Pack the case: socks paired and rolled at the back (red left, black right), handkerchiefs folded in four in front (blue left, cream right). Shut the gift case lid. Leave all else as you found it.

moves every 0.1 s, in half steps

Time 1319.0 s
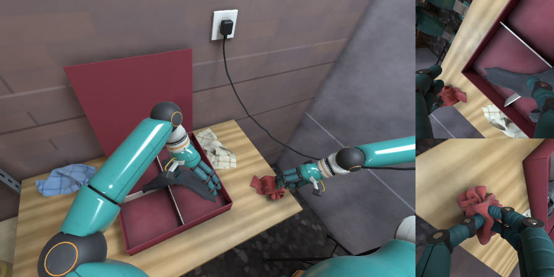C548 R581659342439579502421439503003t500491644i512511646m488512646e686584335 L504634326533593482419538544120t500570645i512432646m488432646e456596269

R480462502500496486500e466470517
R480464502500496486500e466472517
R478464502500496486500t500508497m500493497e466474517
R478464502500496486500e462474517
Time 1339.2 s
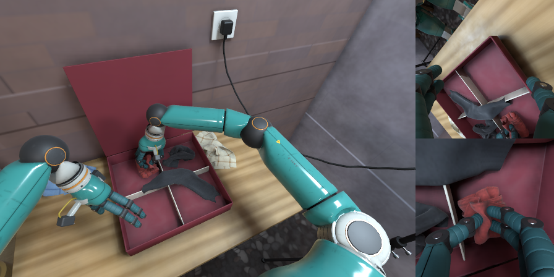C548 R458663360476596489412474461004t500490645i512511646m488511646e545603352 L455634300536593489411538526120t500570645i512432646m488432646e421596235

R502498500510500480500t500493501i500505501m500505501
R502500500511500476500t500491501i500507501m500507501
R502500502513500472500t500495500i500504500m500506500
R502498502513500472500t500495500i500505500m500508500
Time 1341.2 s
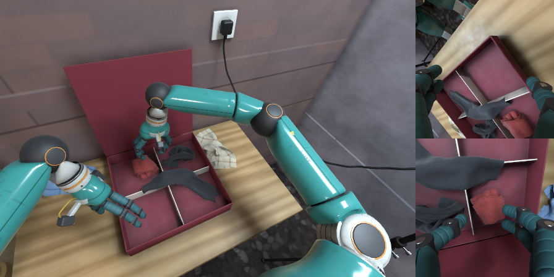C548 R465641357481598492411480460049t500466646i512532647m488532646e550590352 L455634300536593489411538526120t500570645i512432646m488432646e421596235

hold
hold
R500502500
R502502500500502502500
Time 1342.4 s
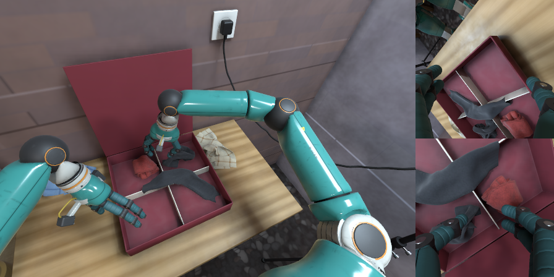C548 R472645360479598501403479507047t500467646i512531647m488532646e559588356 L455634300536593489411538526120t500570645i512432646m488432646e421596235

R518510508500538500500t500501500i500499500m500499500
R516508508500538500500
R516508506500536500500t500505499i500496499m500497499
R514510506500534500500t500501500i500499500m500499500
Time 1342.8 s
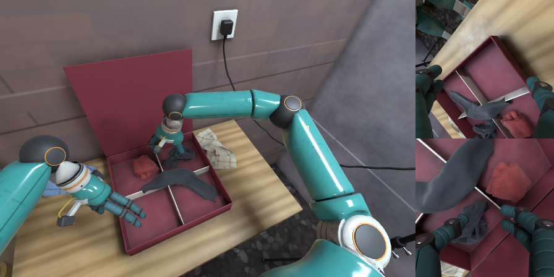C548 R476647361480598507408479534043t500470645i512529646m488530646e562586356 L455634300536593489411538526120t500570645i512432646m488432646e421596235

R510514508500534498500m500499500
R506518510498534498500t500500501i500500501
R504520510498532498500i500499500
R506522510500532498500t500501500
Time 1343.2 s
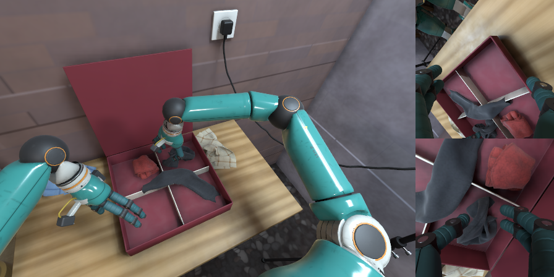C548 R477651364484598511420480556042t500470646i512529647m488530646e561586356 L455634300536593489411538526120t500570645i512432646m488432646e421596235

R504522510500532498500m500499500e492498496
R504520510498532500500
R504518510498532500500
R504520510498532498500i500499500m500499501
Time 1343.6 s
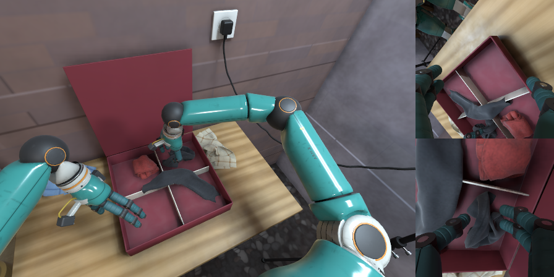C548 R478655366488598513436482574041t500470646i512529647m488529646e560587356 L455634300536593489411538526120t500570645i512432646m488432646e421596235

R504522510500530498500
R504520510500528498500m500499500
R502512506500518500500
R500504502500506500500
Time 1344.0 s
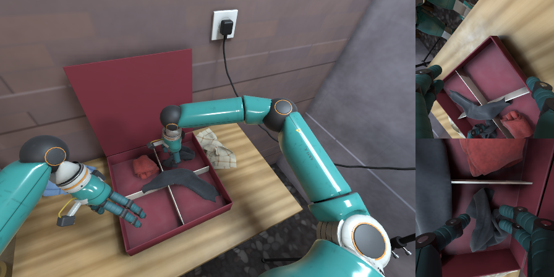C548 R479659368491598515449482584040t500470646i512528647m488528647e558588356 L455634300536593489411538526120t500570645i512432646m488432646e421596235

hold
hold
R496508500498500500500t500501500
R492518500496500498500t500504499i500497499m500497499
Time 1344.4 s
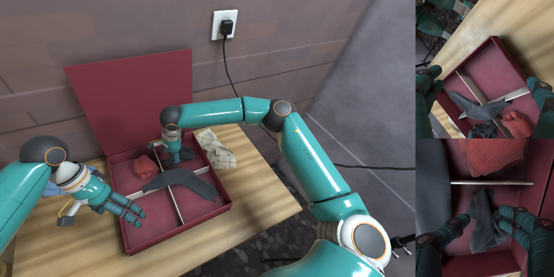C548 R478660368491599514449484584040t500471646i512528647m488528646e557589356 L455634300536593489411538526120t500570645i512432646m488432646e421596235

R490524500496500498500t500504500i500496500m500497500
R492524500496500498500t500503500i500498500m500498500
R496522500t500506498i500495499m500495499
R498520500t500501500i500499500m500499500
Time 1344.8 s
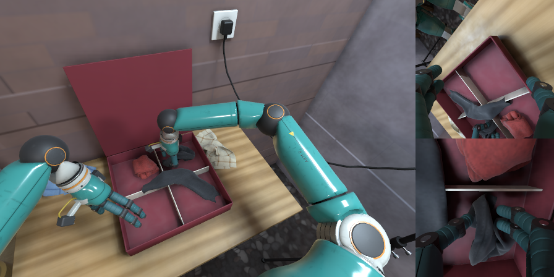C548 R477665368493599512449486585030t500477645i512524646m488524646e555593355 L455634300536593489411538526120t500570645i512432646m488432646e421596235

R500520500t500505499i500496500m500497500e496504500
R502522498t500499501i500500501m500500501e498504500
Rt500502500i500498500m500498500e498502500
R502506500t500498501i500501500m500500501
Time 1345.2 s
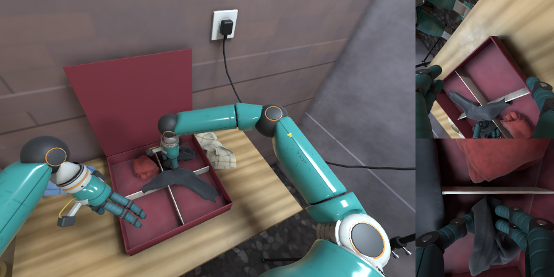C548 R477668367493599512449486585028t500478645i512522647m488523646e554594355 L455634300536593489411538526120t500570645i512432646m488432646e421597235

hold
Rt500503500i500496500m500496500
Rt500505500m500494500
Ri500495500m500494500
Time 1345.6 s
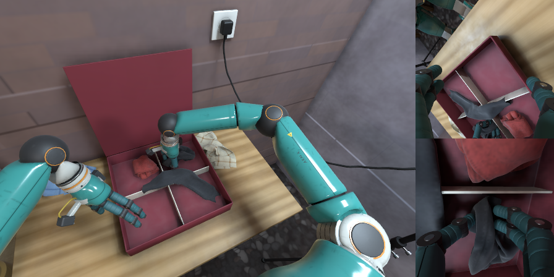C548 R477668367493599512449486585022t500480645i512519646m488519647e554594355 L455634300536593489411538526120t500570645i512432646m488432646e421596235

Rt500505500i500495500m500495500
Rt500505500i500495500m500494500
Rt500505500i500495500m500494500
Rt500505500i500495500m500494500
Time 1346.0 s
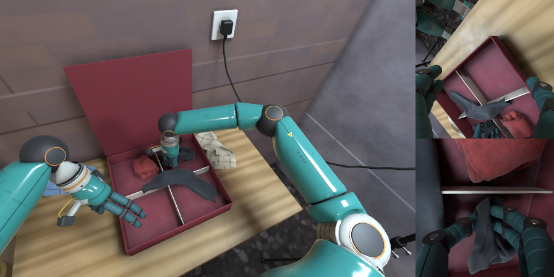C548 R477668367493599512449486585010t500486645i512514647m488513647e554594355 L455634300536593489411538526120t500570645i512432646m488432646e421596235

Rt500505500i500495500m500494500
R500498500t500505500i500495500m500494500
R504480500t500505500i500495500m500494500
R506460500502500502500t500505500i500495500m500494499
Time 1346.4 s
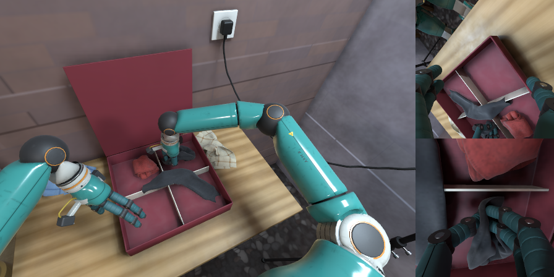C548 R478665367492599512449486585000t500491646i512509647m488506647e555593355 L455634300536593489411538526120t500570645i512432646m488432646e421596235

R506452500504500502500t500505500i500495500m500494499
R508452502t500506499i500494499m500494499
R508452502502500500500t500502499i500493499
R508452502502500502500t500504498i500497499m500496498
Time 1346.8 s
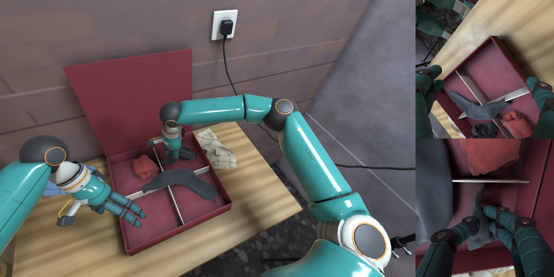C548 R479655368491599514449483584000t500491647i512506648m488505648e558588355 L455634300536593489411538526120t500570645i512432646m488432646e421596235

R514454502502496502500t500509496i500494497m500493496e520470498
R518458500502490500500t500513494i500492496m500490495
R518460498502488500500t500515493i500490495m500488494
R516460496502488502500m500488495
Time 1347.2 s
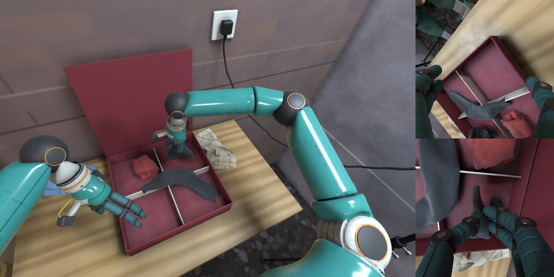C548 R483646368489598515443481580000t500492646i512505647m488505648e563582355 L455634300536593489411538526120t500570645i512432646m488432646e421596235

R518458498502488502500
R518460498502488500500
R518460498500490500500
R518464500500490500500
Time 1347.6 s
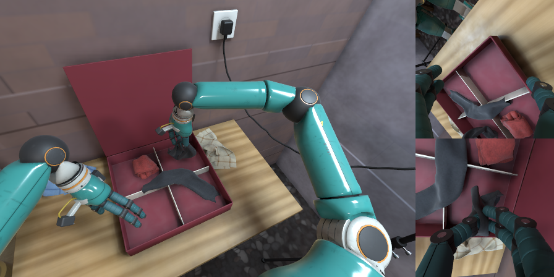C548 R487637367487598515437480575000t500492646i512505647m488505648e569579356 L455634300536593489411538526120t500570645i512432646m488432646e421596235

R512478500
hold
R498500500500500500500
hold
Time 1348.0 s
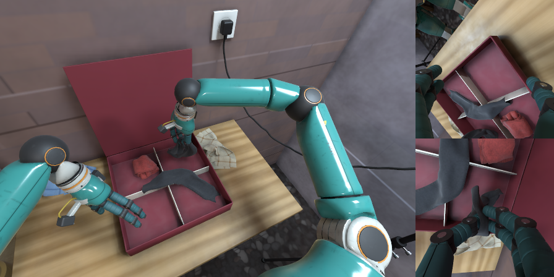C548 R488635367487598515436480574000t500492646i512505647m488505648e570578356 L455634300536593489411538526120t500570645i512432646m488432646e421596235

R500500500
hold
R506484500500498500500
R512452502500494500500e514476494
R518428500500492500500e518468490
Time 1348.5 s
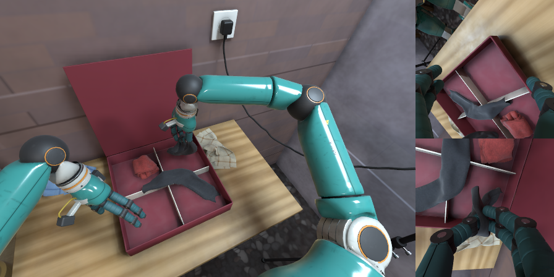C548 R489630368486598515434480572000t500492646i512505647m488505648e572576355 L455634300536593489411538526120t500570645i512432646m488432646e421596235

R520422500500492500500e518470490
R520424502500494500500e516474490
R518420502500494500500e512474488
R530430499500490500500e522478490
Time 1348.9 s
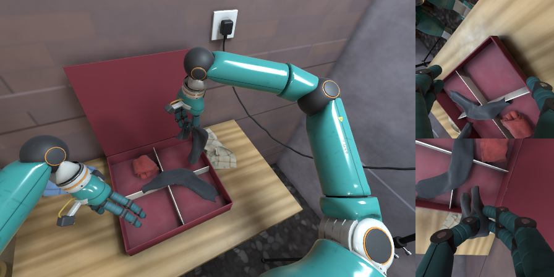C548 R493613368485598514430479569000t500492646i512505647m488505648e575570353 L455634300536593489411538526120t500570645i512432646m488432646e421596235

R548444493502486500500
R560456489502486502500
R564458487502486502500
R564460489502486502500
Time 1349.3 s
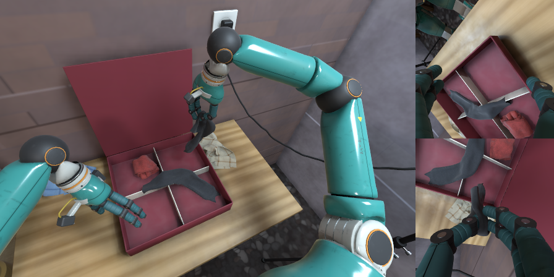C548 R505602366482597514424477561000t500492646i512505647m488505648e587567353 L455634300536593489411538526120t500570645i512432646m488432646e421596235

R564460491502484502500
R564472491500486500500
R564492489500492500500
R566506489500496500500
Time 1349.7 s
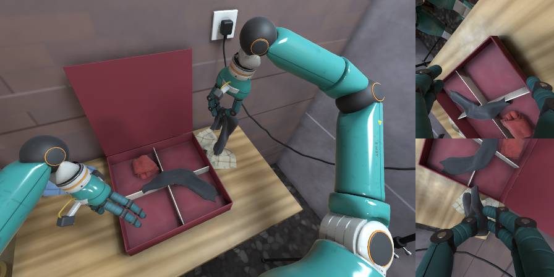C548 R519597364479597514419475553000t500492646i512505647m488505648e601568352 L455634300536593489411538526120t500570645i512432646m488432646e421596235

R570508490500496502500
R570506492
R570508492500498500500
R568508492500496500500
